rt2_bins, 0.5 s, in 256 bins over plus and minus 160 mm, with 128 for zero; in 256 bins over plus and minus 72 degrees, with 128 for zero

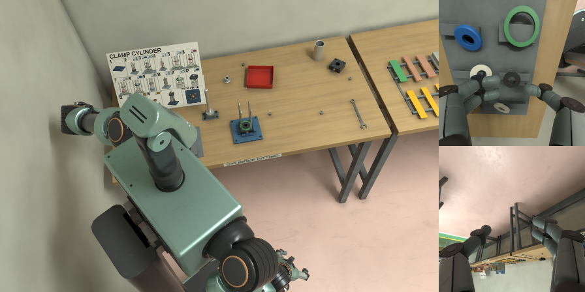R 282 -207 947, 52 12 -85, -23 97 0, 70, tips 0 -44 145, 12 43 147, -12 43 147. L 201 537 890, 0 -1 -100, -51 -86 1, 34, tips 0 26 130, 12 -25 131, -12 -25 131. Base. Camera -69 -425 2317, 28 47 -84, 77 -63 -9

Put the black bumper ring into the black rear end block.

0 128 128 128 128 128 128 114 128 128 128 128 128 128 128 128 128 126 129 122 128 128 128 186 128 128 128 128 128 128 128 128 128 128 128 128
